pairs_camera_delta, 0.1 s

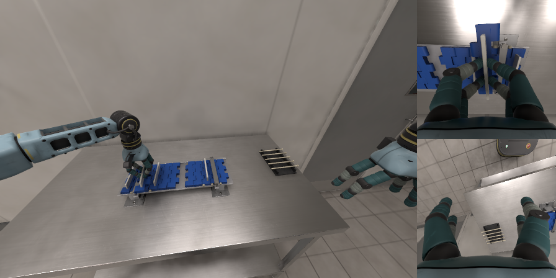R 396 126 337, 0 83 56, -99 -8 12, 112, tips 19 -66 131, 19 66 131, -19 66 131, -19 -66 131. L -265 132 560, -1 83 55, -99 7 -12, 0, tips 19 6 131, 19 -10 131, -19 -7 131, -19 8 130. Base. Camera 572, 0 -83 -56

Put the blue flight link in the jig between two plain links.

R: position x=+0 y=+0 z=+0 rotation rx=+0.1 ry=-0.1 rz=+0.1 index index_x=+0 index_y=+0 index_z=+0 | L: position x=+60 y=-17 z=+26 rotation rx=+0.6 ry=+0.7 rz=-0.2 thumb thumb_x=+0 thumb_y=-20 thumb_z=-11 index index_x=+0 index_y=+30 index_z=-19 middle middle_x=+0 middle_y=+30 middle_z=-20 ring ring_x=+0 ring_y=-28 ring_z=-18 | base forward=+0 left=+0 turn_left=+0.0
